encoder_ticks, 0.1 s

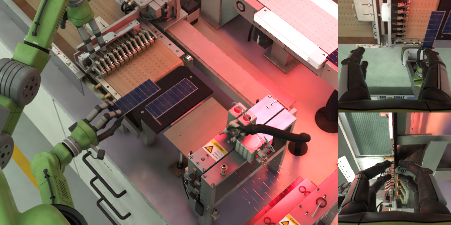R joints -70 11 18 45 61 79 84, 481 227 190, 100 7 0, 0 0 -100, 16, tips 18 -16 146, 18 16 146, -18 16 146, -18 -16 147. L joints 24 11 90 17 72 -162 138, 517 396 358, 0 0 -100, 0 -100 0, 126, tips 18 74 147, 18 -74 147, -18 -74 147, -18 74 147. Torso joints 773. Camera 34 -581 1592, 34 42 -84, 76 -65 -2
1253,2176,2258,2561,2740,2948,3006,16,18,-16,146,18,16,146,-18,16,146,-18,-16,147,2325,2172,3073,2237,2868,208,3615,126,18,74,147,18,-74,147,-18,-74,147,-18,74,147,773

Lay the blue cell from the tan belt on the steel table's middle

1253,2176,2258,2561,2741,2947,3006,11,18,-13,146,18,13,146,-18,13,146,-18,-12,147,2325,2173,3072,2237,2868,208,3615,126,18,74,147,18,-74,147,-18,-74,147,-18,74,147,773
